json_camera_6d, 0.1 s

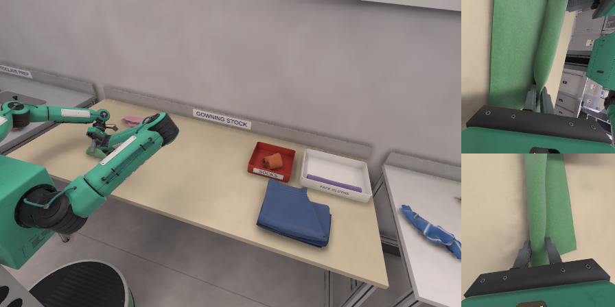R -586 50 1285, -19 44 88, 30 -83 48, 32. L -755 -13 1340, -9 96 -25, -13 -26 -96, 9. Base. Camera 901, 7 -78 -62
{"right": {"position": [-0.586, 0.050, 1.285], "rotation": [-0.934, -0.356, -0.028, 0.301, -0.827, 0.475], "gripper": 0.032}, "left": {"position": [-0.755, -0.013, 1.340], "rotation": [0.987, 0.047, -0.152, -0.134, -0.263, -0.955], "gripper": 0.009}, "base": [0.000, 0.000, 0.000]}

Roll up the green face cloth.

{"right": {"position": [-0.586, 0.050, 1.285], "rotation": [-0.934, -0.356, -0.028, 0.301, -0.827, 0.475], "gripper": 0.018}, "left": {"position": [-0.755, -0.013, 1.340], "rotation": [0.987, 0.047, -0.151, -0.134, -0.267, -0.954], "gripper": 0.007}, "base": [0.000, 0.000, 0.000]}
